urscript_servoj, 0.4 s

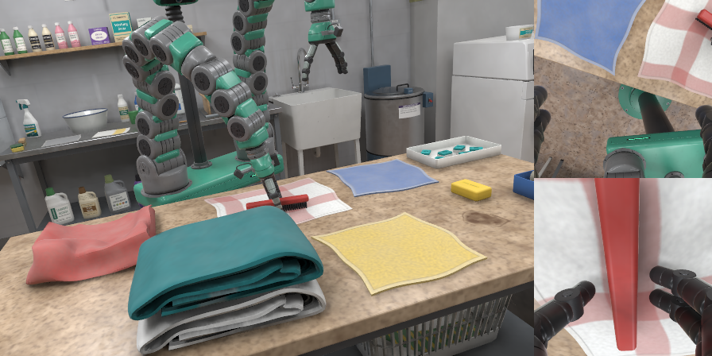R joints -11 6 12 29 -21 13 -129, 553 -123 31, 13 19 -97, -82 57 0, 48, tips 0 -34 145, 12 32 147, -12 32 147. L joints -1 4 -2 16 5 36 84, 505 171 347, 0 0 -100, -16 -99 0, 126, tips 0 75 145, 12 -74 147, -12 -74 147. Camera 1372 -803 474, -74 59 -33, 65 75 -12
servoj([-0.1904, 0.1129, 0.2170, 0.4999, -0.3618, 0.2215, -2.2518]) # right
rq_move(158) # right
set_thumb([0.000, -0.034, 0.145]) # right
set_index([0.012, 0.032, 0.147]) # right
set_middle([-0.012, 0.032, 0.147]) # right
servoj([-0.0200, 0.0629, -0.0394, 0.2720, 0.0807, 0.6212, 1.4698]) # left
rq_move(0) # left
set_thumb([0.000, 0.075, 0.145]) # left
set_index([0.012, -0.074, 0.147]) # left
set_middle([-0.012, -0.074, 0.147]) # left

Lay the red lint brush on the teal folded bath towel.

servoj([-0.1899, 0.1124, 0.2162, 0.5004, -0.3616, 0.2211, -2.2513]) # right
rq_move(179) # right
set_thumb([0.000, -0.029, 0.145]) # right
set_index([0.012, 0.025, 0.147]) # right
set_middle([-0.012, 0.025, 0.147]) # right
